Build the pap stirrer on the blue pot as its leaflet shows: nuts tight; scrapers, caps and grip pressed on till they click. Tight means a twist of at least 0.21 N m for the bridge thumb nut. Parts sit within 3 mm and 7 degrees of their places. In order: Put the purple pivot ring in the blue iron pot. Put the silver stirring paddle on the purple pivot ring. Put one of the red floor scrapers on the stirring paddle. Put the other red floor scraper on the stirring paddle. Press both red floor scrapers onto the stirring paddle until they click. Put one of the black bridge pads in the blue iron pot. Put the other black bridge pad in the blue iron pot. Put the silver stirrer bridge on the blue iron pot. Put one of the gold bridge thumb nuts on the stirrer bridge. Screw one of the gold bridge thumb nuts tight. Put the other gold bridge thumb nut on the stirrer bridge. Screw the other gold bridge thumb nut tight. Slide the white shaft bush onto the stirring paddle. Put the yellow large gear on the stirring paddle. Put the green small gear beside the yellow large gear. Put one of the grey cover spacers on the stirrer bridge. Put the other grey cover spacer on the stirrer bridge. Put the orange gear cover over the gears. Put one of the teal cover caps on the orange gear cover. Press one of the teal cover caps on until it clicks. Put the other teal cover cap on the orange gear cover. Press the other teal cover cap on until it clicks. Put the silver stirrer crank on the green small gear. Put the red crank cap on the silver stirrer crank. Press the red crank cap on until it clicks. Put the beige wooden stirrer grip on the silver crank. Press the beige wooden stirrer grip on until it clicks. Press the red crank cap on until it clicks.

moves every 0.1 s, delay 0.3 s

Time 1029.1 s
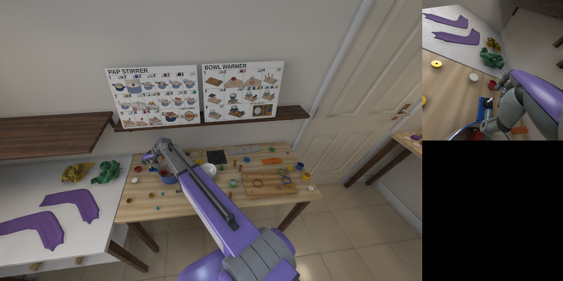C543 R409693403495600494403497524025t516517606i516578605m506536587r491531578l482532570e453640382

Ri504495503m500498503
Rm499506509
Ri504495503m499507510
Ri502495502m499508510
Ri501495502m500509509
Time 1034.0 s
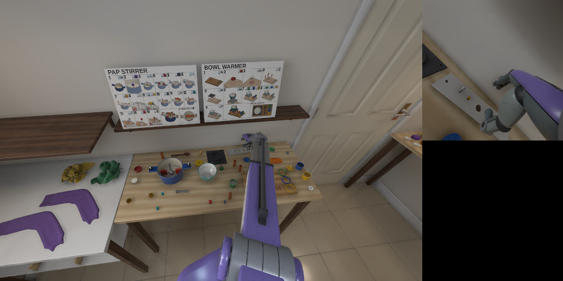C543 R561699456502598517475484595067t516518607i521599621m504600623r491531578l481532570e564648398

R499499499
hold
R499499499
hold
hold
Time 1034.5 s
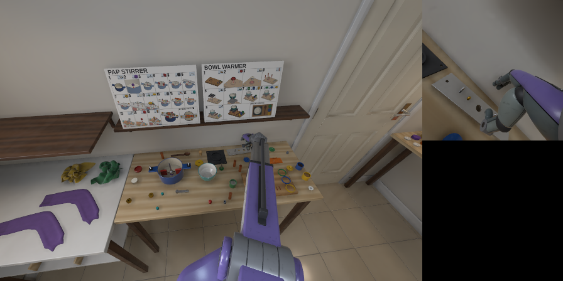C543 R561699456503598517475484595067t516518607i521599621m504600623r491531578l481532570e564648398

Rt501501500i500501500
Rt515508503i501507498m500503499r500500501
Rt539525501i502520491m500515497r499506515l500501505
Rt549545490i504532480m500528491r495546539l492520526
Rt538559475i505530478m500537483r493585530l482557530
Rt508561467i504522480m500530482r493595502l478578508
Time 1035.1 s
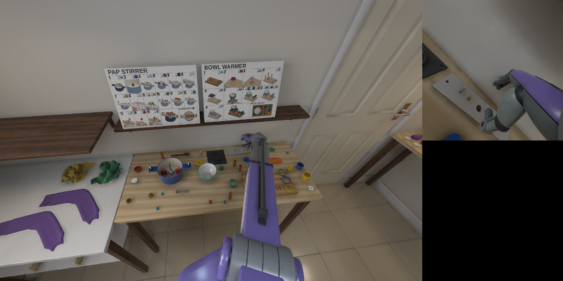C543 R561699456503598517475484595066t519519608i521601620m504601623r491531578l481532570e563648398

Rt490544474l485564490
Rt493521484i501504495r499527483l493531485
Rt493505498i501499500m500509493r500507493l500508493
Rt494493510i502495505m500474510r501488507l501496503
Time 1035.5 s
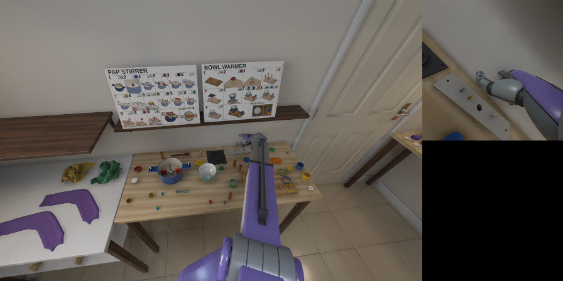C543 R561699455503599517475484595036t573579588i526632601m504628615r484609616l465583602e564648397

Rt486486517i501483513m500422497r504439511l507464515
Rt478481517i500480514m501404468r507405482l516429502
Rt479485510i501484510m502429452r507415457l519425476
Rt483493503i501490505m501472465r504457458l509450466
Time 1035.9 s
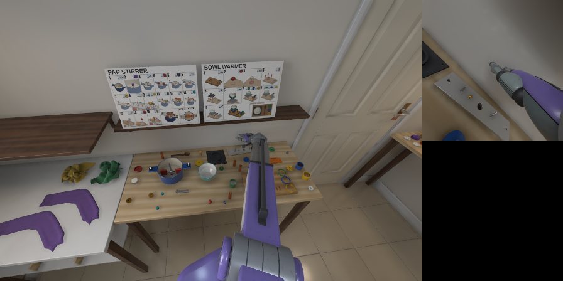C543 R561699455503598517475484595016t561599578i527633600m505627615r483627606l460613588e563648398

Rt492497501i501495503m500495488r502489474l509481472
Rt498497500m500498493r501498490l506497488
R501499499t500497500r501499494l501500495
R504499493497503500500t500498500r500499497l501500498
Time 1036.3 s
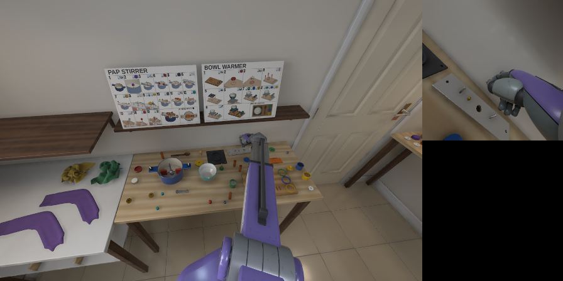C543 R561699455503598517475484595000t536581594i529613614m506531581r491528579l476532578e563648398

R508500487494505501500t500499500l501500498
R512499480492507502500t499500500
R514499477490508502500
R512499479491507502500l501500500
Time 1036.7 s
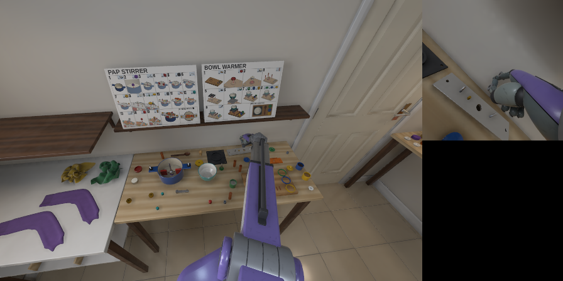C543 R562699454503599516476485596000t533578594i529610616m506529575r492526569l480529565e564648397

R509499484493505502500
R505499492497503501500
R502499497
hold
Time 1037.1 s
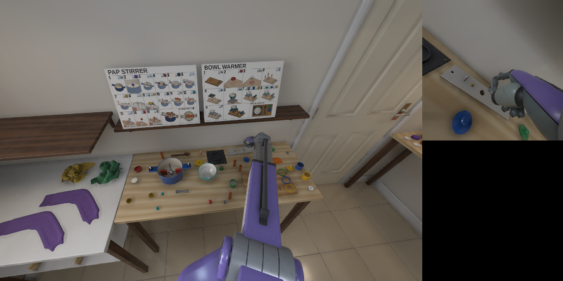C543 R567699446501600503486497599000t532578594i529610616m506529574r492526568l481529564e566645394

hold
R499510500
R499522499499500500500
R500530499
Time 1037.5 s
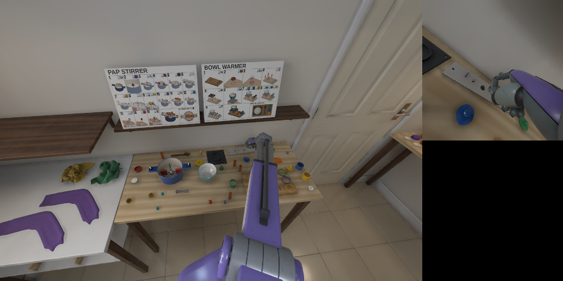C543 R568699443500600501489499599000t532578594i529610616m506529574r492526568l481528564e567644393

R500529500
R500525499
R500518499
R500512499
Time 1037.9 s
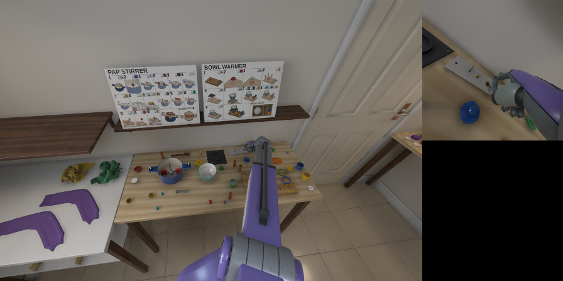C543 R568709443500600500489500599000t532578594i529610616m506529574r492526568l481528564e567650393

R500508500
R502506500
R505504501
R509502502i500501499
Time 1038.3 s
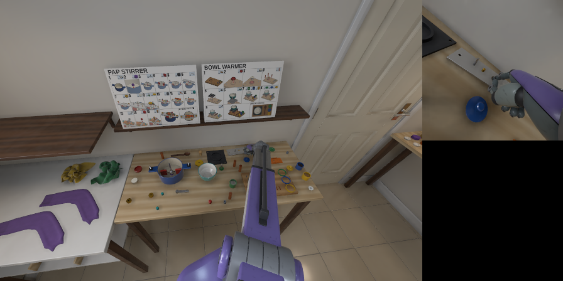C543 R568716443500600500489500599000t532578594i529610616m506529574r492526568l481528564e567658394

R512500503i500501499
R514500503
R514500503i498499501
R511498503i498498501
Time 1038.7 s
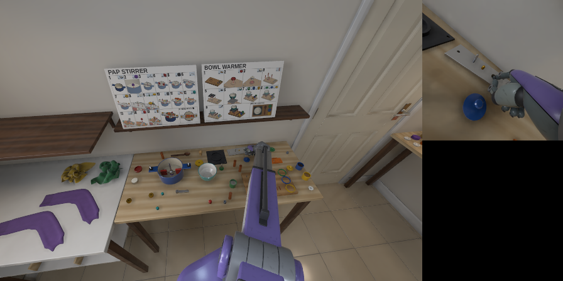C543 R570718444500600500489500599000t532578594i530611615m506529574r492526568l481528564e569660394

R508496502i497498501
R502494501
R498490499i498499500
R497483498
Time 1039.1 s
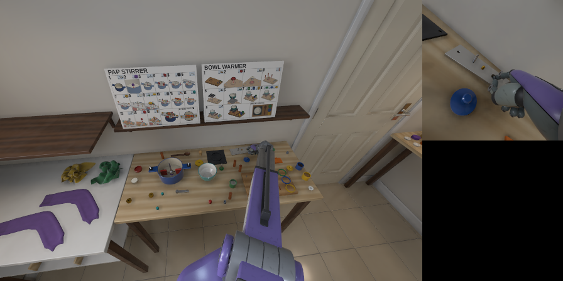C543 R575717446500600500489500599000t532578594i530611615m506529574r492526568l481528564e574660396

R498478499i501500500
R499476499i501501500
R499477499
R500484499
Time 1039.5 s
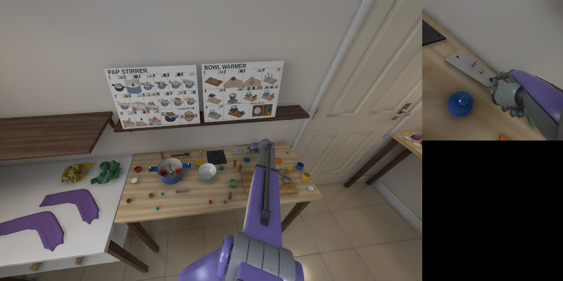C543 R575712445500600500489500599000t532578594i528609616m506529574r492526568l481528564e574656396

hold
R500499500
hold
hold
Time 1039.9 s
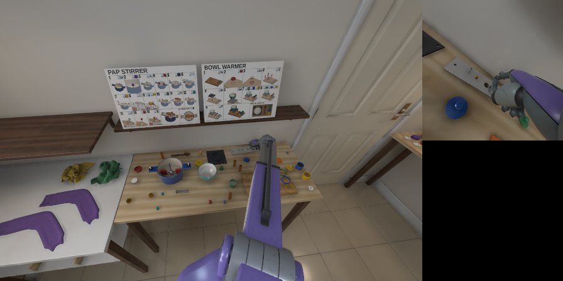C543 R575705445500600500489500599000t532578594i529610616m506529574r492526568l481528564e573649395

Rt500493508i498499501m500501501
Rt497470523i494497502m500502504r500501502
Rt491441529i491495503m501503507r500502504l501501502
Rt486428521i490494502m501506510r499504508l501502504
Rt488446508m500505508
